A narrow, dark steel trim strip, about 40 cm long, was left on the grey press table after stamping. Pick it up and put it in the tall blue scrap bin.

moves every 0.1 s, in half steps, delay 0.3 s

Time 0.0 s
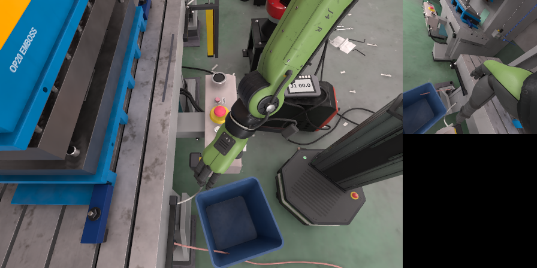C564 R506623285500600500428500431096t515488623i521606624m504606625r487607622e560521335

hold
Rt507504501i500503499m500501500
Rt537526501i501509496m500509499r500504499
Rt558557487i503525486m500522495r499513495
Rt549581467i505530479m500539483r497528485
Rt509587453i504527478m500535479r496530480
Rt485560465r496521484
Ri501505495m501508492
Rt487509497i501502497m501500500r499502498
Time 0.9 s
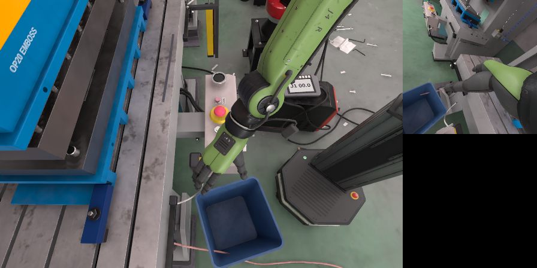C564 R506623285500600500428500431073t575541611i524628613m504631619r486622616e560521335

Rt495497506i502494505m500475518r501488510
Rt491490513i502484512m500418518r503444521
Rt485483515i503482513m501394477r506404495
Rt476482511i502481510m501423440r507413453
Rt483488505i501489504r501456440
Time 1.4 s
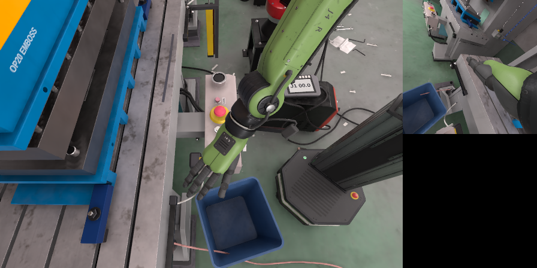C564 R506623285500600500428500431025t558600578i527636605m504645610r483639603e560521335

Rt490496502i500494501m500498476
Rt498498500i500497500m500500494r501500491
Rt500498500i500501499r501500496
R497496510497502503500
R489492523493506509500t500498500
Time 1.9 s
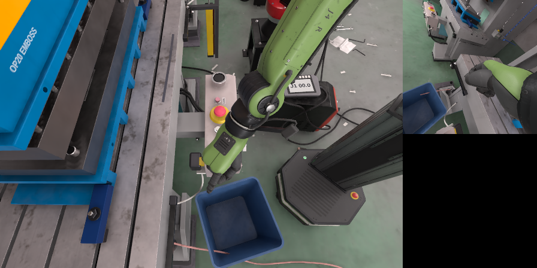C564 R506623285500600500428500431000t533580594i529609622m505540565r490537562e560521335

R483488545489510517500
R479486563485514523500
R477482575484520525500
R476482578485522527500
R475482576486524526500
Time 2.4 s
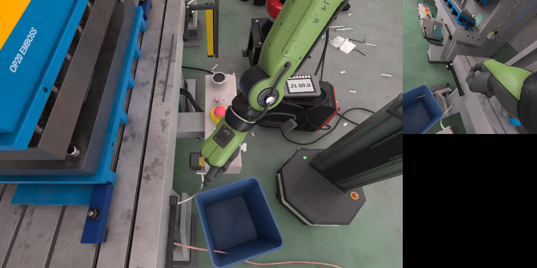C564 R504622289494600496425493434000t533578594i529610621m505540564r491537558e560522343

R474482574489524528500
R474482572491526527500
R476482571492528524500
R475482569491530522500
R474482567493532522500
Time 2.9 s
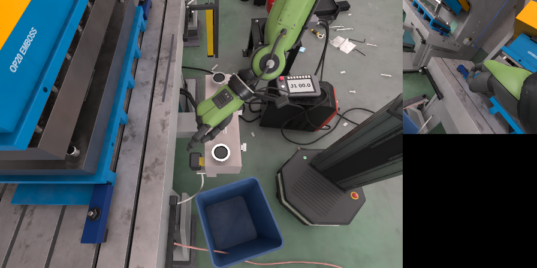C564 R496617308469594486419466452000t533578594i529610621m505540564r491537558e564532372

R473480566495532521500
R473480564498534518500
R472482562497536516500
R469480559499536513500
R467484555499536509500
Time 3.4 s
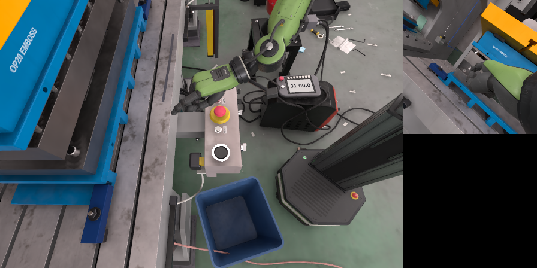C564 R488612326448585491418447476000t533578594i529610621m505540564r491537558e572552391

R465480554500538504500
R464478552500540500500
R462472553499538498500
R464470556500538494500
R465470560498536490500
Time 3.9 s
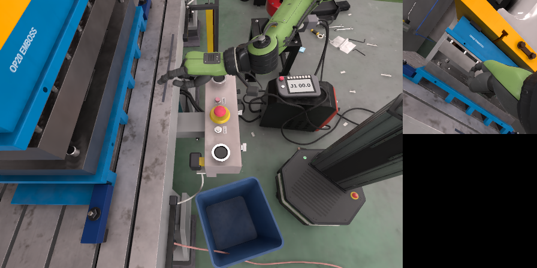C564 R480608342440579508420439503000t533578594i529610621m505540564r491537558e578577393

R466472562495536487500
R466472564492534486500
R467472566489532483500
R468472568488528479500
R471470571484524480500
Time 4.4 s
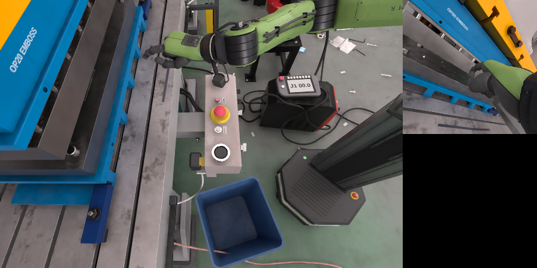C564 R470603356452584525422446531000t533578594i529610621m505540564r491537558e573590379

R474468572482520481500
R482474565481516484500
R489482549482510487500
R495490532489506493500
hold
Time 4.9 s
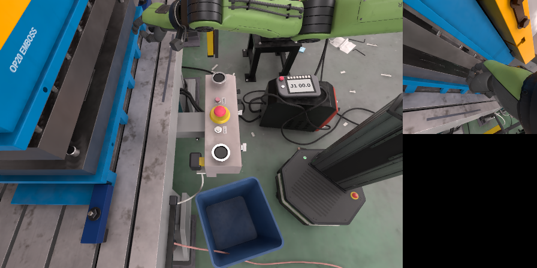C564 R462596372474594522423466555000t533578594i529610621m505540564r491537558e562583365

hold
hold
hold
hold
R500502500
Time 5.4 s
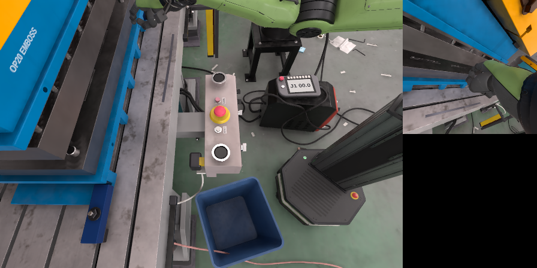C564 R461594379482597515424477561000t533578594i529610621m505540564r491537558e559576362

R500508500e500508500
R500518500e500518500
R502528499e500530500
R500536500e500538500
R500542500e500544500
R500550500e500546500
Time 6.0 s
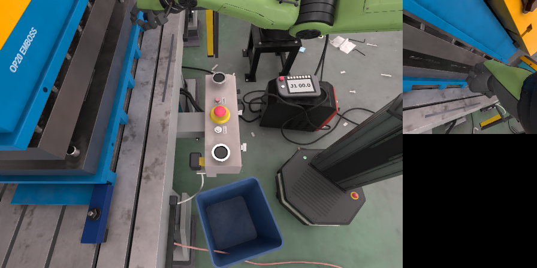C564 R461596379481597515425476561000t533578594i529610621m505540564r491537558e559578362

R502554499e502550499
R502552499e500550500
R502548499e500548500
R502550499e500548500
R502548499e500548500
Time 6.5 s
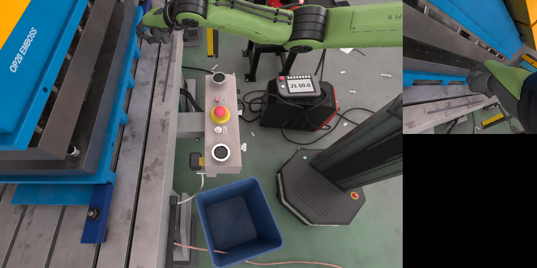C564 R461608379482597515425476561000t533578594i529610621m505540564r491537558e559589362

R500546500e500546500
R500546500e500546500
R502546499e500546500
R502548499e500548500
R502546499e500546500
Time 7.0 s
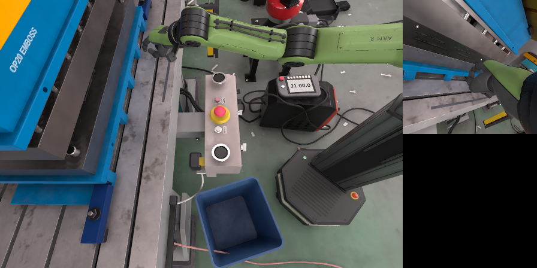C564 R461620379482597515425476561000t533578594i529610621m505540564r491537558e559602362

R500548500e500546500
R500548500e500546500
R500548500e500546500
R502546499e500546500
R502546499e500548500
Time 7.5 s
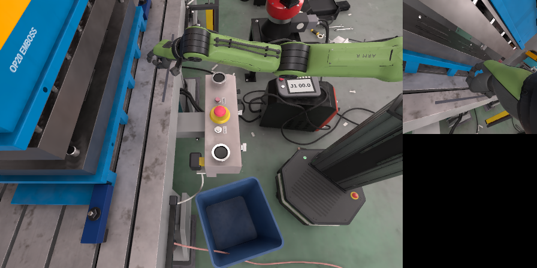C564 R461633379482597515425476561000t533578594i529610621m505540564r491537558e559614362

R502544499e500546500
R502548499e500548500
R500548500e500548500
R500548500e500548500
R500546500e500546500
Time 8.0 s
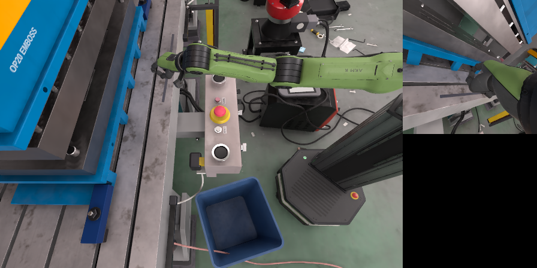C564 R461645379482597515425476561000t533578594i529610621m505540564r491537558e559626362

R502546499e500546500
R502542499e500544500
R502534499e500542500
R500524500e500532500
R500516500e500518500
